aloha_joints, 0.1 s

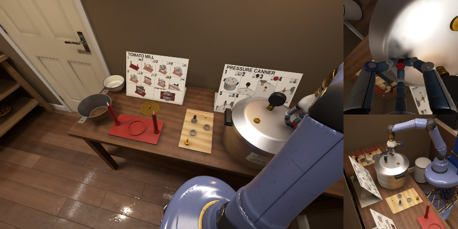R joints 19 20 -17 90 6 71 -58, 453 -248 259, 0 -1 -100, 93 36 0, 16, tips 0 -16 146, 13 8 146, -14 9 146. Torso joints 476. Base. Camera 14 168 734, 62 14 -78, 22 -98 0
[0.326, 0.348, -0.304, 1.568, 0.106, 1.234, -1.016, 0.11, 0.000, -0.016, 0.146, 0.013, 0.008, 0.146, -0.014, 0.009, 0.146, 0.476, 0.000, 0.000, 0.000]

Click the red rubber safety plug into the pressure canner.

[0.326, 0.352, -0.304, 1.574, 0.107, 1.225, -1.017, 0.01, 0.000, -0.004, 0.140, -0.003, -0.001, 0.137, 0.000, -0.002, 0.136, 0.475, 0.000, 0.000, 0.000]
